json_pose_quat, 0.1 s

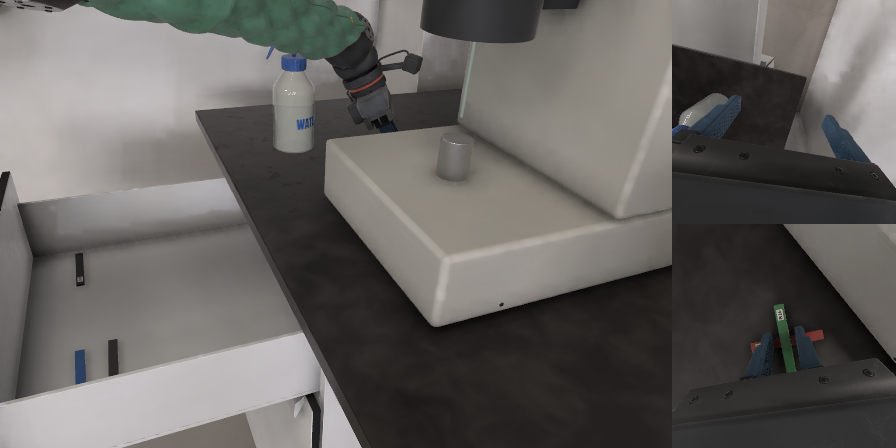R 1097 59 873, 44 -22 -87, -43 -90 1, 30. L 819 356 1060, 0 0 -100, 0 100 0, 110. Camera 653 -688 1234, 35 78 -52, 92 -38 5
{"right": {"position": [1.097, 0.059, 0.873], "rotation": [0.059, 0.943, -0.213, 0.249], "gripper": 0.030}, "left": {"position": [0.819, 0.356, 1.060], "rotation": [0.001, 0.000, -1.000, 0.000], "gripper": 0.110}}

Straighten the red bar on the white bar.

{"left": {"rotation": [0.001, -0.001, -1.000, 0.000]}}
